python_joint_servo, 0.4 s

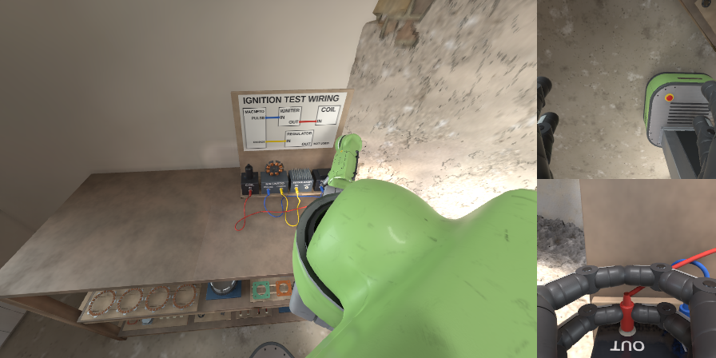R joints 70 32 49 19 132 129 15, 266 -719 35, -5 4 -100, 66 75 0, 0, tips 18 -6 129, 18 4 129, -18 11 129, -18 -11 129. L joints 26 -21 68 63 55 -142 120, 428 365 -21, 0 0 -100, 0 -100 0, 126, tips 18 74 147, 18 -74 147, -18 -74 147, -18 74 147. Torso joints 670. Base. Head -48 42. Camera 86 -62 674, 50 -55 -67, -74 -67 0
right.servo_j([1.216, 0.555, 0.849, 0.332, 2.306, 2.245, 0.267])
right.gripper.move(0.000)
right.move_thumb(0.018, -0.006, 0.129)
right.move_index(0.018, 0.004, 0.129)
right.move_middle(-0.018, 0.011, 0.129)
right.move_ring(-0.018, -0.011, 0.129)
left.servo_j([0.448, -0.366, 1.185, 1.098, 0.964, -2.475, 2.087])
left.gripper.move(0.126)
left.move_thumb(0.018, 0.074, 0.147)
left.move_index(0.018, -0.074, 0.147)
left.move_middle(-0.018, -0.074, 0.147)
left.move_ring(-0.018, 0.074, 0.147)
torso.move(0.670)
base.move(0.000, 0.000, 0.000)
head.move(-0.839, 0.733)

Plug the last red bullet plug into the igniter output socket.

right.servo_j([1.210, 0.608, 0.794, 0.325, 2.322, 2.221, 0.287])
right.move_thumb(0.018, 0.008, 0.119)
right.move_index(0.018, -0.018, 0.113)
right.move_middle(-0.018, -0.010, 0.115)
right.move_ring(-0.018, 0.010, 0.115)
left.servo_j([0.445, -0.364, 1.185, 1.096, 0.963, -2.475, 2.089])
head.move(-0.837, 0.733)
